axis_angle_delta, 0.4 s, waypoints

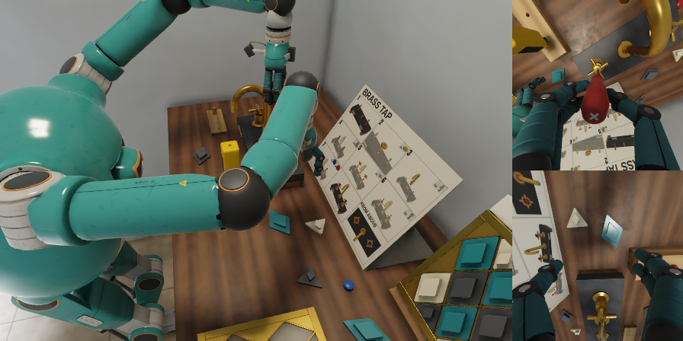R 557 -78 150, 0 0 -100, -100 -1 0, 104, tips 0 -61 146, 12 60 147, -12 60 147. L 553 90 281, 0 0 -100, 53 85 0, 17, tips 0 17 145, 12 -19 146, -12 -15 146. Base. Camera 342 -656 692, 15 74 -65, 98 -21 -2

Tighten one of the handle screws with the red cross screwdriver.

right position: 0.0 0.0 0.0; thumb: 0.0 0.0 0.0; index: 0.0 0.0 0.0; middle: 0.0 0.0 -0.1
left position: 0.0 0.0 -0.2; rotation: 0.13 0.06 -0.99 0.2; gripper: 0.2; thumb: 0.0 -2.6 -1.3; index: 0.0 2.5 -1.1; middle: 0.0 1.4 -0.5
base: 0.0 0.0 0.0
